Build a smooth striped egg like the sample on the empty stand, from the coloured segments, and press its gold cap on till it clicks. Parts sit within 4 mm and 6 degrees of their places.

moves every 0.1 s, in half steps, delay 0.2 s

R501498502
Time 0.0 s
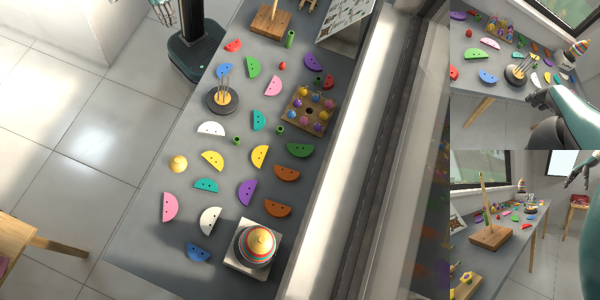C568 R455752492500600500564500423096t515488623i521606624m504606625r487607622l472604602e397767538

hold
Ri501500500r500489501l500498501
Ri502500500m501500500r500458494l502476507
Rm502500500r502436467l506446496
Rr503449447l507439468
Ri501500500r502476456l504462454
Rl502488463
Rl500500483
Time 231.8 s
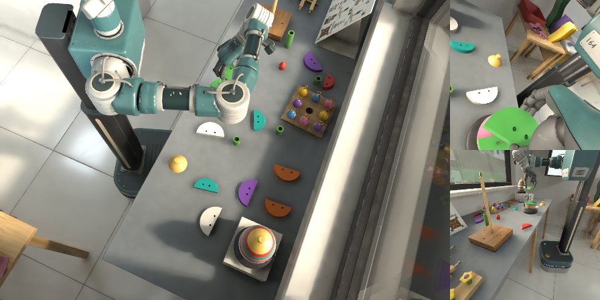C568 R516758429501600502415502448050t515516624i524581625m507581625r490543556l478542551e513706369

R482498490498466501500e492392517
R482496490499466498500e494458507
R481500491500464500500e498496501
R484498490500464500500e499494498
R482500490500466500500t502511498e499496498
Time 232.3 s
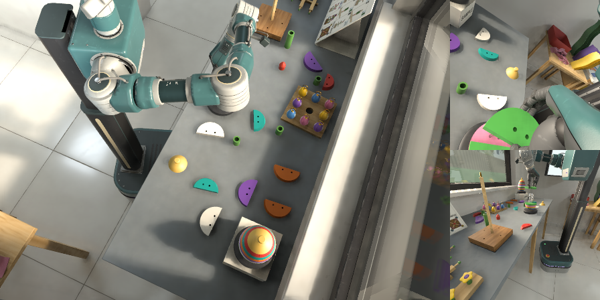C568 R511758427501600501437501422050t514516624i524581626m506581625r490543556l478542551e512693371

R483514492500474500500e500504500
R489526494498482501500e503512501
R495530498498490501500e503516503
R496530502e502516505
R497518503
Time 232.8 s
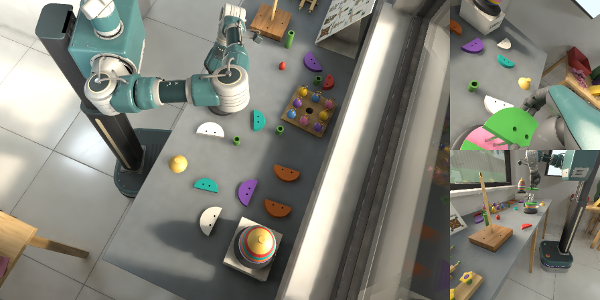C568 R508761424500600501459501409050t515516624i524581626m506581625r490543556l478542551e512693371

hold
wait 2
R498502501
R499504503499500498500
R499504503
R499504503499498498500
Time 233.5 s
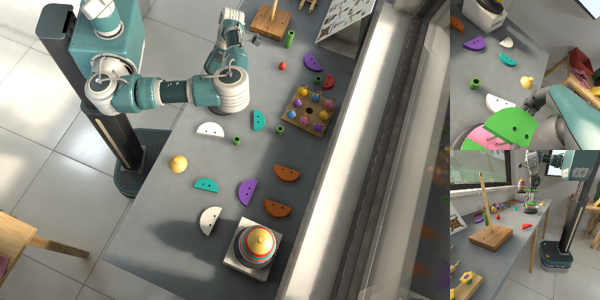C568 R508765424500600501459501409050t515516624i524581626m506581625r490543556l478542551e512695372

R499504503
R499502503499500498500
R498502501
R498502501
R498504501
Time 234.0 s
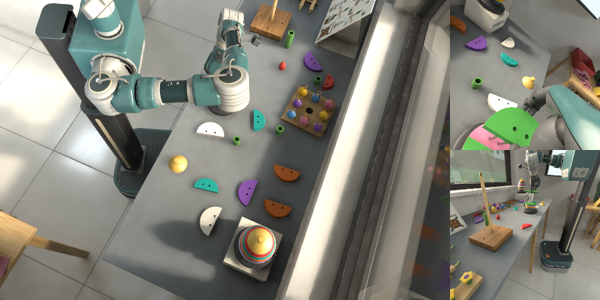C568 R508766425501600500460501409050t515516624i524581626m506581625r490543556l478542551e512696373

hold
R496502502
R496502502
R498504501
R498504501
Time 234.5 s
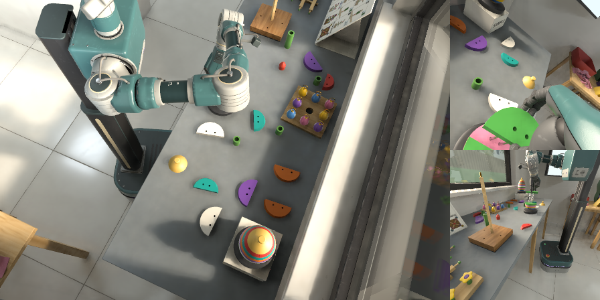C568 R508767425501600500460501409050t515516624i524581626m506581625r490543556l478542551e512696373

R498504501
hold
R498504501
R496506502
R499506503
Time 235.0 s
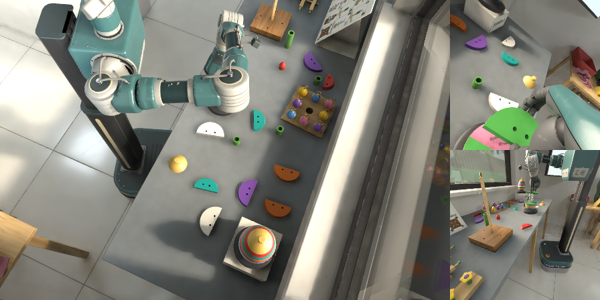C568 R508768424501600500460501409050t515516624i524581626m506581625r490543556l478542551e513697373

R499506503
R498506501
R498508501
R499508503498500501500
R499506503
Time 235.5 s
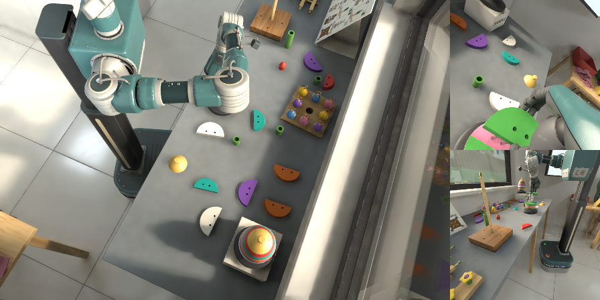C568 R508770425501600500460501409050t515516624i524581626m506581625r490543556l478542551e513698373

R499506503498500501500
R497508503496500502500
R497508503
R499506503496500502500
R499506503
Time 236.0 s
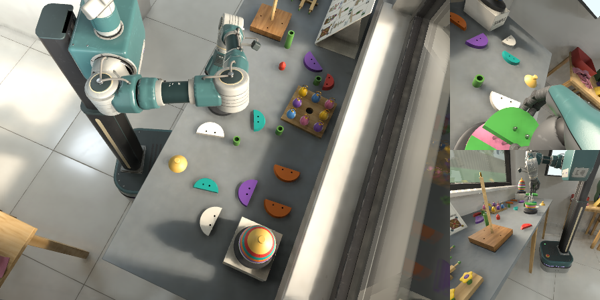C568 R508772425500600498460498409050t515516624i524581626m506581625r490543556l478542551e513700375

R499506503497500499500
R499504503497500499500
hold
hold
Rt501508500i499495500m500496500
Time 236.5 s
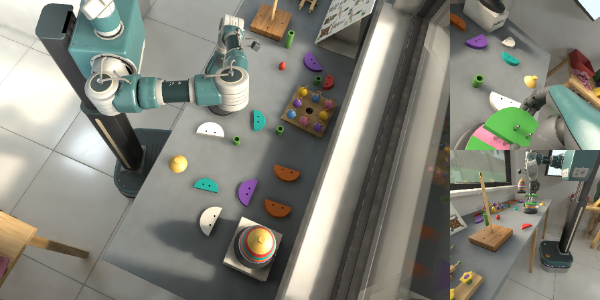C568 R508774425499600496460496409050t515516624i524581626m506581625r490543556l478542551e513701376

Rt500503500i500498500m500499500
Rt500499500i500501500m500501500
Rt500499500i500501500
R496500502t500498500i500502500m500502500
Rt500497500i500502500m500502500
Rt500497500i500503500m500503500
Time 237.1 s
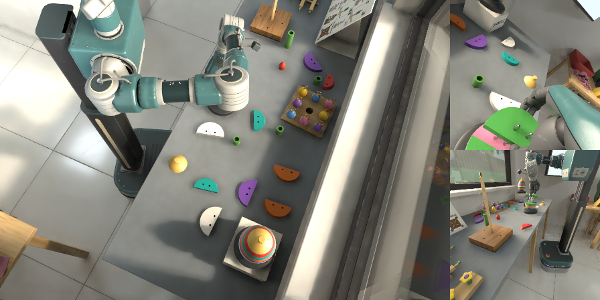C568 R508774425499600496460496409053t515515624i524583626m507583625r490543556l478542551e513701377

Rt500495500i500502500m500502500r500499502l500499502
Ri500501500m500501500r500499505l500499504
Ri500499500m500499500r500499505l500499504
Rr500499505l501499504
Rr500499503
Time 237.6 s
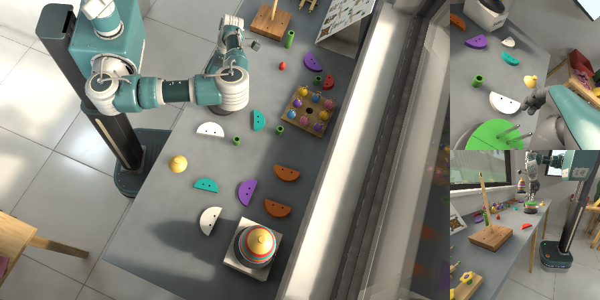C568 R508774425499600496460496409060t515510624i524585626m507586625r490542558l478541553e513701377

hold
hold
R498486501
R498470501
R497454499r500499501e497468493
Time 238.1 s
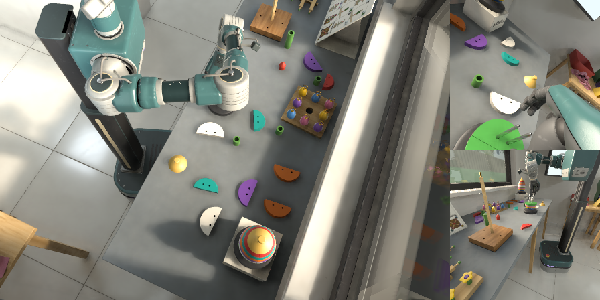C568 R508774425499600496460496409061t515509624i524585626m507585625r490541563l479540557e513701377

R498446495500504500500r500499502l500499502e496464486
R496456473499518498500e496472467
R494476452498530496500r500500502
R492490440498534495500l500500501
R491494438498536495500
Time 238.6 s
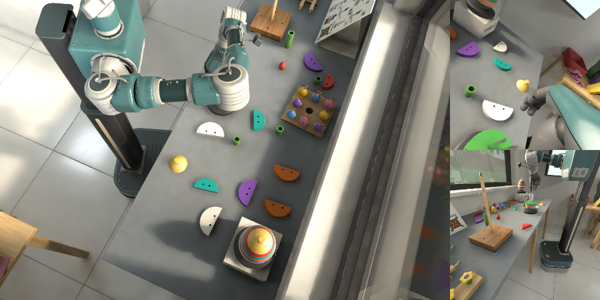C568 R508762421500600495452496413061t515509624i524585626m507585625r490540565l479539559e512694372

R492498440497536497500e487484433
R494500439497536497500e482466440
R492504435497536497500e477474436
R493510431497536497500e476492428
R493514426497536497500e471504423
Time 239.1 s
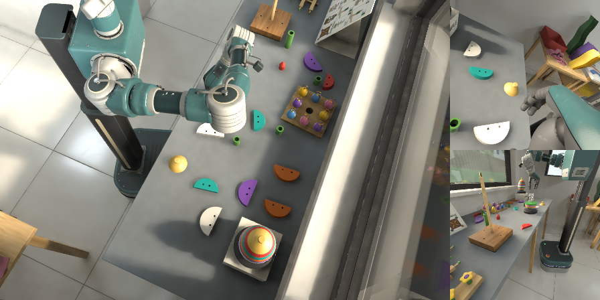C568 R506762403502600493425497434061t515509624i524585626m507585625r490540566l479539559e509689354

R494518424497536497500e469510422
R495522421497536499500e464514422
R497526420497538499500e459514424
R494526419497536499500e453516427
R494524419497536497500e449520427
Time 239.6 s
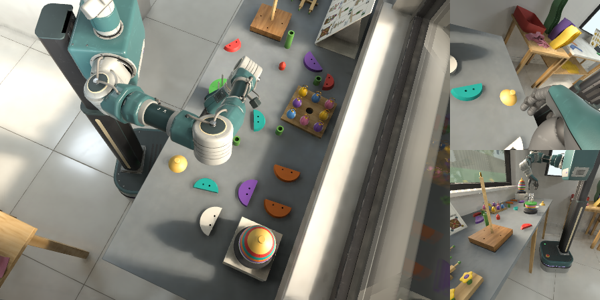C568 R505767382501599490407497464061t515509624i524585626m507585625r490540566l479539559e500689333

R494524419495536498500e445528428
R494526419496536500500e444526435
R496524418496536500500e443520442
R496524418496536500500e444518449
R495528417496536500500e443518453
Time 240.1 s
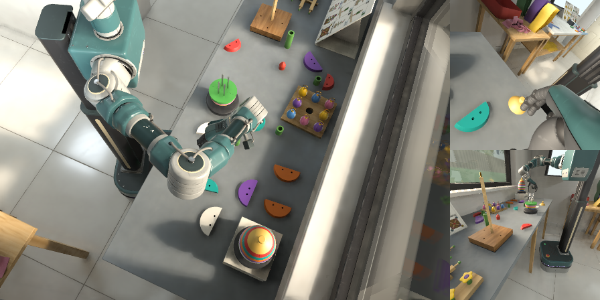C568 R504774359498599487400498498061t515509624i524585626m507585625r490540566l479539559e486695314

R494530415496534500500e443516458
R491530414496530500500e449516466
R490532415496526500500e454516472
R489536417494522501500e461518478
R486540421492518502500
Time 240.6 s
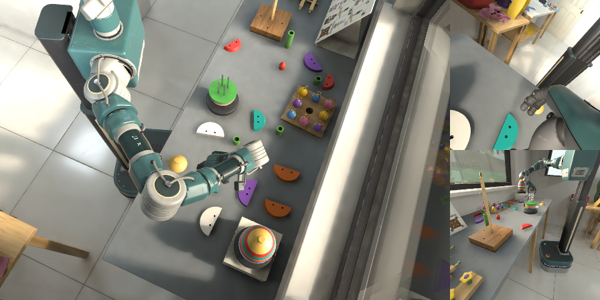C568 R502782334493599485404498529061t515509624i524585626m507585625r490540566l479539559e471700302

R485542419492514502500
R487542423494512501500
R487542438494510501500
R490540458496506500500
R494536481
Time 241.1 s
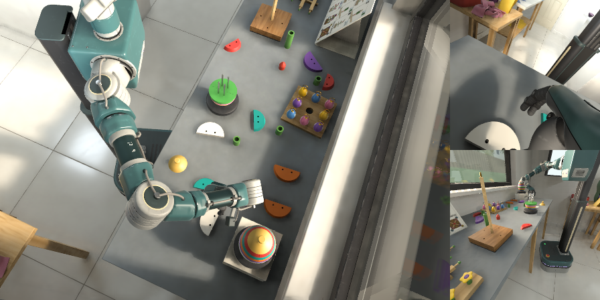C568 R498795311488597480410498544061t515509624i524585626m507585625r490540566l479539559e462706297

R497530497497500499500
R499516503e501520502
R499504503
hold
hold
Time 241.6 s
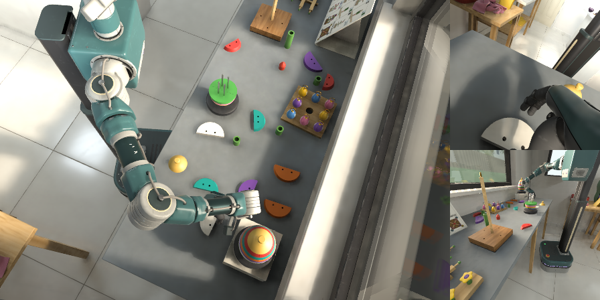C568 R498802308488597479411499545061t515509624i524585626m507585625r490540566l479539559e463710297

hold
hold
R500498504
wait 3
Rt500496500i500504499m500504500
R499502503
R499506503i500503500
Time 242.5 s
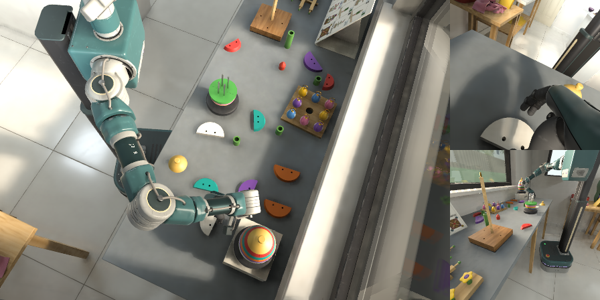C568 R498801308488597479411499545061t515509624i524585626m507585625r490540566l479539559e463710297

R499508503500498500500
R500508504
R498508505500498500500
R497510503
R498510501
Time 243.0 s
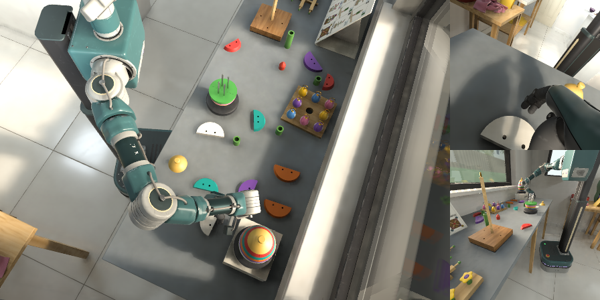C568 R498803308489597479410499544068t515505624i524588626m507588625r490540566l479539559e464711298

R498508501
R498508501
R498508501
R499508503
R497508503
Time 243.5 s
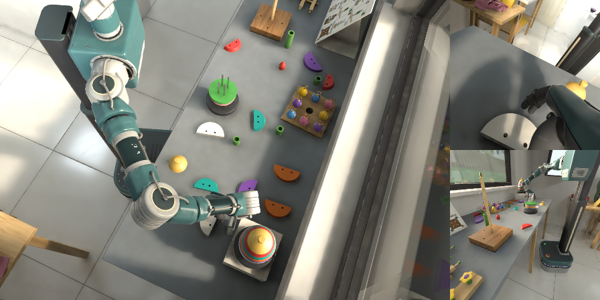C568 R498806308489597479410499544068t515505624i524588626m507588625r490540566l479539559e465712298

R497506503
R499504503
R499504503
hold
R498502501
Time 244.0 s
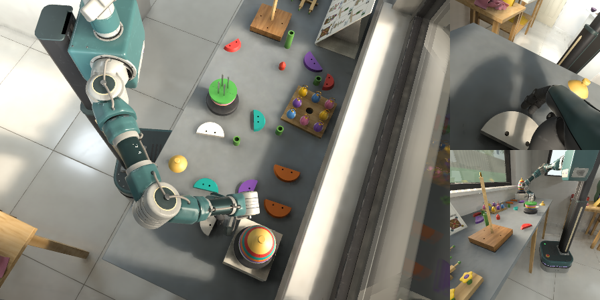C568 R498809309489597479410499544068t515505624i524588626m507588625r490540566l479539559e466713299

hold
hold
R497500503
hold
R498500501
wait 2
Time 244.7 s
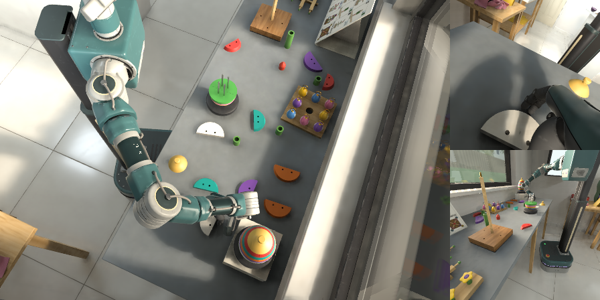C568 R498809308489597479410499544068t515505624i524588626m507588625r490540566l479539559e466714299

Rt500507500i500495500m500494500
R498500501t500512500i500490500m500489500
Ri500489500m500489500
Rt500504500i500499500m500499500
Rt500507499i500499499m500498499r500500498l500500498
Rt501511499i499498500m499497499r500500497
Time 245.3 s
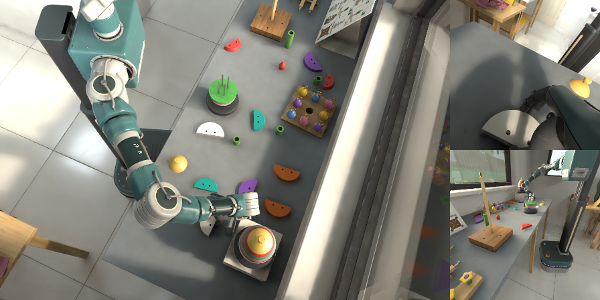C568 R498810308489597479410499544052t515513624i524580626m507580625r490540566l479539559e466714299

Ri499496500m499495499l501500497
Rt501511499i499493500m500493499r500500497
Rm500492499r500500497l501501497
Ri500493499
Rt500511499m500493499r500500497l500500498
Rr500501497l500500498
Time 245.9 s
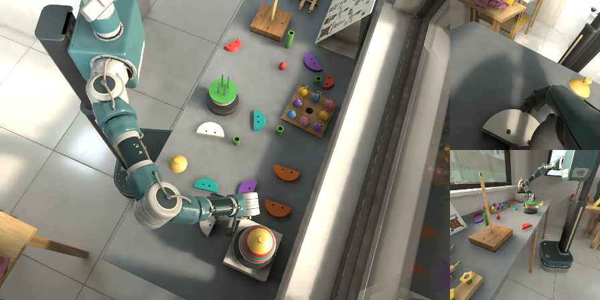C568 R498810308489597479410499544050t515515624i523580626m506580625r490540561l480540555e466714299

hold
hold
Ri499495499m500494499r500501498l500501499
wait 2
R496486502i500495500r500501499l500501499
R497470503
R498456510
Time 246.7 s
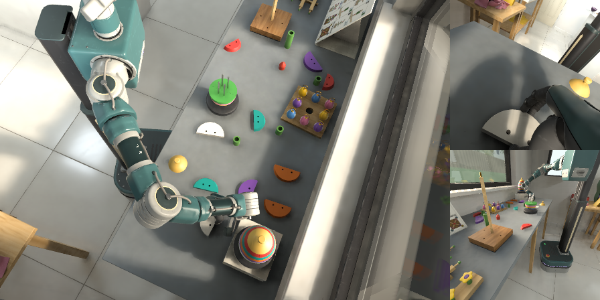C568 R498809308489597479410499544050t515515624i523580625m506580625r490542557l479541552e466713299

R498446521e490478493
R501440541e497474497
R505440564
R505444573
R503448573
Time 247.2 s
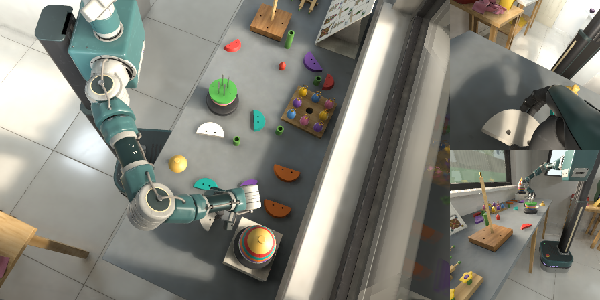C568 R499796314489597479410499544050t515515624i524580625m507580625r490543556l479542551e463708297

R504450575500502500500
R501454579
R501458583e529484515
R500462586e536482521
R500464586e536486521
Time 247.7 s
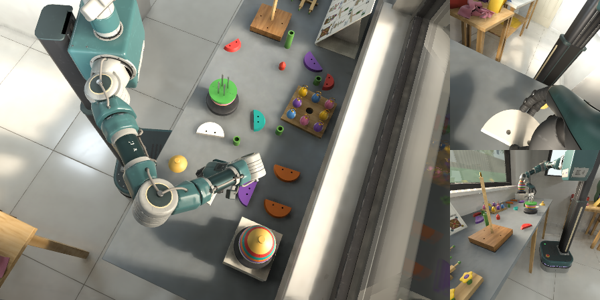C568 R500784333489597479410500545050t515515624i524580625m507580625r490543556l479542551e466705299

R498466587500498500500e537490523
R496466588e542486529
R496468588e540488530
R498466587e542488534
R497468585503498501500e543486537
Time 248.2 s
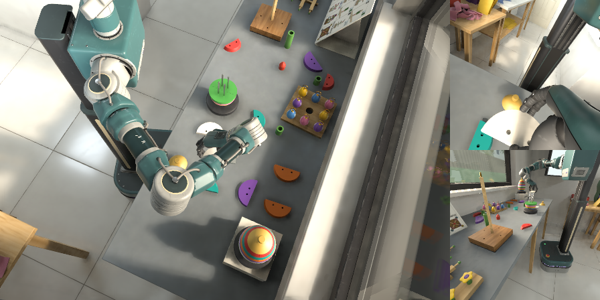C568 R500774356489597478410500543050t515515624i524580625m507580625r490543556l479542551e477701306

R498468587e542486540
R497468585e542488544
R497468585e542486549
R497468585
R499470589500498500500
